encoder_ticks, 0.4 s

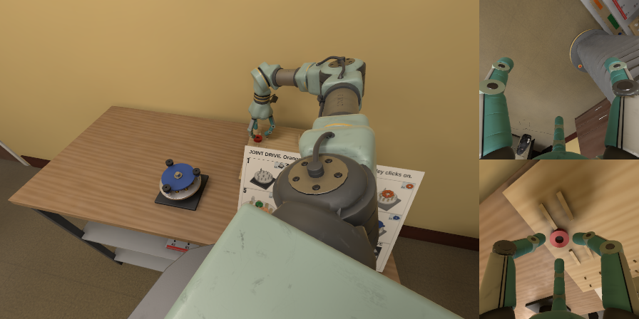R joints 64 85 -84 70 -109 83 1, 348 -676 69, 0 0 -100, -76 65 0, 49, tips 0 -32 147, 29 16 147, -28 17 146. L joints 110 60 -73 123 -120 147 -79, 346 291 384, 0 0 -100, 0 -100 0, 142, tips 0 82 147, 71 -41 147, -71 -41 147. Torso joints 448. Base. Head -58 48. Camera 67 -69 632, 35 -57 -74, -85 -53 0
2773,3012,1095,2849,806,2996,2062,49,0,-32,147,29,16,147,-28,17,146,3301,2734,1218,3445,678,3719,1144,142,0,82,147,71,-41,147,-71,-41,147,448,0,0,2048,1386,2594

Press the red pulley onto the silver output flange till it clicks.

2762,3007,1091,2845,814,2975,2039,49,0,-33,147,29,16,147,-28,17,146,3301,2734,1218,3445,678,3720,1144,142,0,82,147,71,-41,147,-71,-41,147,448,0,0,2048,1387,2594
